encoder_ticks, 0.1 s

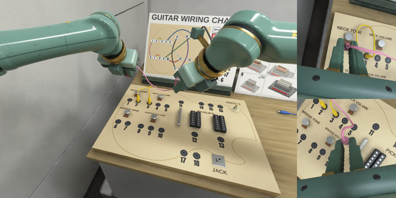R joints 121 44 -98 117 -121 75 -153, 542 -110 160, 49 29 -82, 51 -86 0, 10. L joints 112 23 -92 87 96 -82 75, 654 54 149, 55 -17 -82, -29 -96 0, 10. Torso joints 250. Base. Head -2 40. Camera 189 -3 414, 77 -3 -64, -4 -100 0
3429,2546,936,3381,673,2903,302,10,3323,2305,999,3033,3140,1118,2905,10,250,0,0,2048,2024,2503

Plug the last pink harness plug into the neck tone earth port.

3429,2546,936,3381,673,2903,302,0,3315,2307,996,3038,3129,1124,2908,0,250,0,0,2048,2023,2503
